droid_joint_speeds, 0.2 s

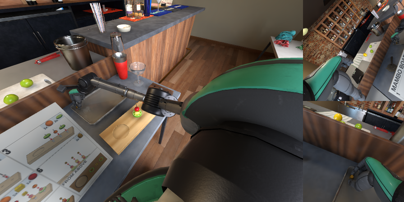R joints 53 11 -43 57 47 -54 19, 641 -24 20, -9 33 -94, 97 22 -2, 4, tips 15 33 125, 16 59 125, 7 44 68, -10 41 61, -21 40 55. L joints 84 121 -39 123 115 -67 -7, 320 422 454, 35 10 -93, -91 28 -31, 96, tips 15 12 123, 21 -106 124, 4 -106 125, -13 -107 122, -28 -104 102. Torso joints 332. Base. Head -43 46. Camera 79 -55 508, 48 -47 -74, -68 -73 3

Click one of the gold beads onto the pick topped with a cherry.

[0.03, 0.04, 0.02, 0.13, -0.01, -0.12, 0.07, 1.00, 0.000, 0.000, 0.000, 0.000, 0.000, 0.000, 0.000, 0.000, 0.000, 0.000, 0.000, 0.000, 0.000, 0.000, 0.000, 0.00, 0.00, 0.00, 0.00, 0.00, 0.00, 0.00, 0.00, 0.000, 0.000, 0.000, 0.000, 0.000, 0.000, 0.000, 0.000, 0.000, 0.000, 0.000, 0.000, 0.000, 0.000, 0.000, 0.000, 0.000, 0.000, 0.00, 0.00, 0.00]
